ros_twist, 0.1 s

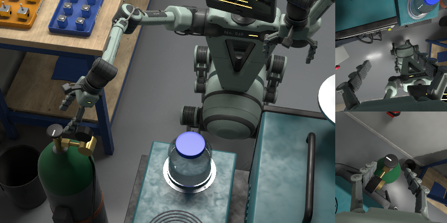R 700 -510 1087, 25 -55 -80, -91 -42 0, 83. L 455 158 1234, 0 0 -100, 0 -100 0, 116. Camera 1672 39 2500, -59 -13 -79, -19 98 -2

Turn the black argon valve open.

right_twist: {linear: {x: 0.019, y: -0.038, z: -0.048}, angular: {x: 0.01, y: -0.01, z: -0.03}}
right_gripper: {position: 0.075}
left_twist: {linear: {x: 0.000, y: 0.000, z: 0.000}, angular: {x: 0.00, y: 0.00, z: 0.00}}
left_gripper: {position: 0.116}
